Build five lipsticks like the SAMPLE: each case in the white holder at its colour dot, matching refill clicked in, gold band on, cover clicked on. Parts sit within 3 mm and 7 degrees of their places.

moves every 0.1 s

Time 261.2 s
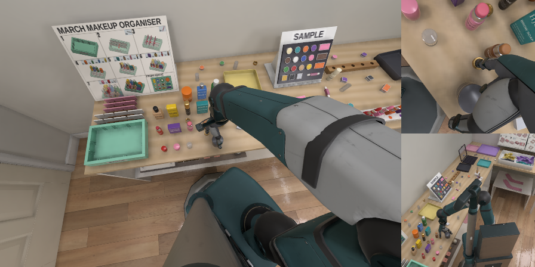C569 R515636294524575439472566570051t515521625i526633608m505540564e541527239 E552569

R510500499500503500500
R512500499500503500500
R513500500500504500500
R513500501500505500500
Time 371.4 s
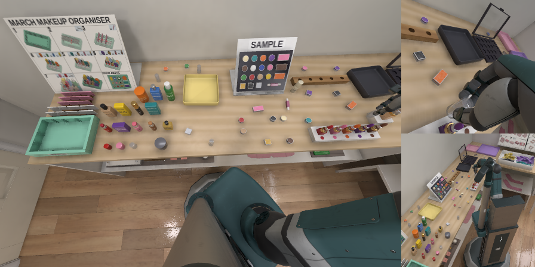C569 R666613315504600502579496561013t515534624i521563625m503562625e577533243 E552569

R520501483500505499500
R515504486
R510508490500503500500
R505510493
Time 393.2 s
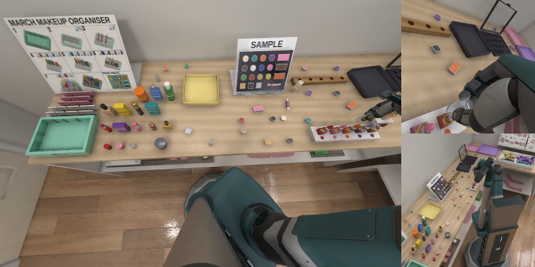C569 R653614311499600501579501562013t515533624i520562625m504560625e569529237 E552569

R524504495t500517494i500489496m500493497
R518507495500503500500t500513496i500491497m500494498
R509509496
R503509498
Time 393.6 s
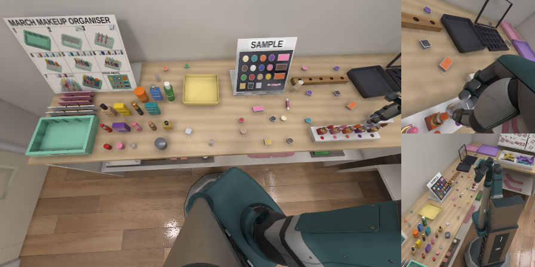C569 R659617309499600501581501559014t515532624i521562625m504560625e573531239 E552569

R500508498500500499500
hold
R500501499
hold
hold
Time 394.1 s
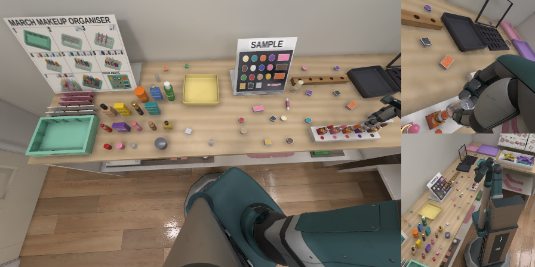C569 R659618309499600501581500559014t515532624i521562625m504560625e574531239 E552569

hold
R499500500
hold
R499501500
R499501499
R499502499
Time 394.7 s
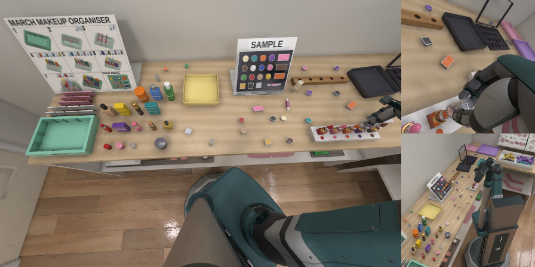C569 R659619309499600501581500559014t515532624i521562625m504560625e573531239 E552569

R499502499
R499503500
R499503500
R500503500500500500500
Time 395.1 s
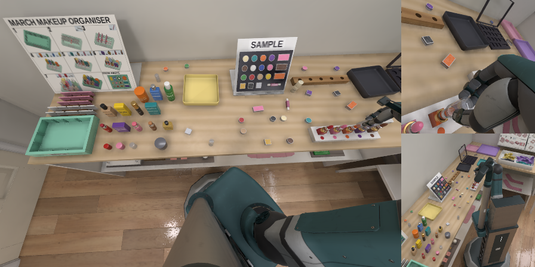C569 R658620308499600501581500559014t515532624i521562625m504560625e573531239 E552569

R501503500
R501504501
R500504500
R500503500
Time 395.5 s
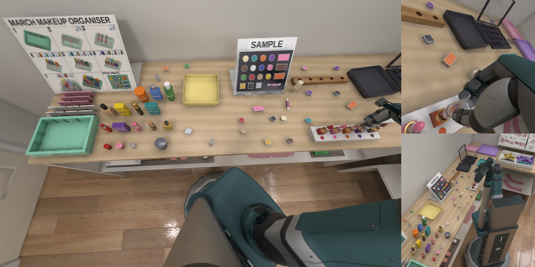C569 R658622309499600501581500559014t515532624i521562625m504560625e574531240 E552569

R500502500
R500503500
hold
R500501500
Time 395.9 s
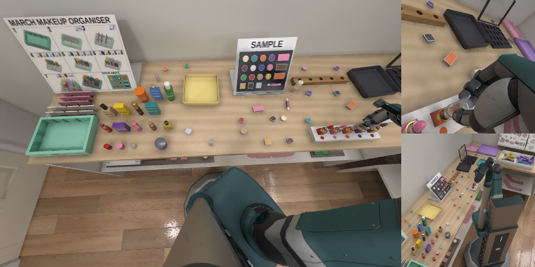C569 R658623309499600501581500559014t515532624i521562625m504560625e574531240 E552569

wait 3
R500501500
hold
R501502499
R501502499
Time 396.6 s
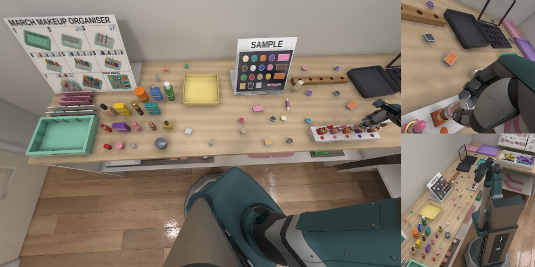C569 R659623309499600501581500559014t515532624i521562625m504560625e575531240 E552569

R501503499
R500503499
R500503499
R500503500
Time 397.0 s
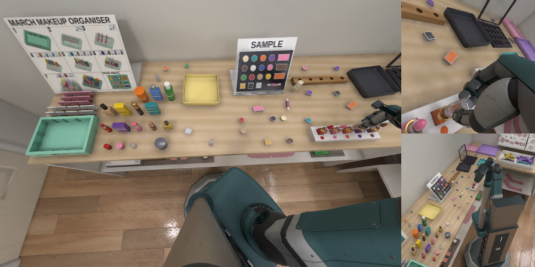C569 R659624308499600501581500559014t515532624i521562625m504560625e575532241 E552569

R500504500
R500504500
R500503500
R500503500
